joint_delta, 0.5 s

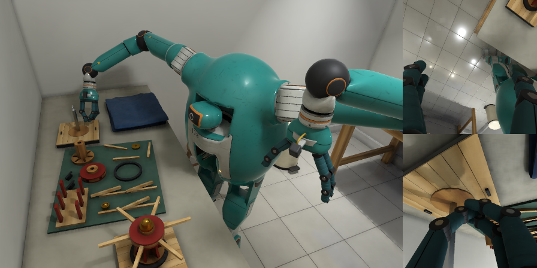R joints -45 87 21 80 -45 54 9, 259 -634 67, 41 31 -85, -58 81 2, 0, tips 0 8 139, 12 0 139, -12 -6 142. L joints 117 110 -79 125 -58 105 -48, 271 368 366, 0 0 -100, 0 -100 0, 126, tips 0 75 145, 12 -74 147, -12 -74 147. Torso joints 486. Base. Camera 769 502 792, -63 -53 -57, -66 75 4

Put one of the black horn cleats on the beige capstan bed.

R863503241251463738284534t500464506i500525507m500531505 L501499497500499499499500 B500500500
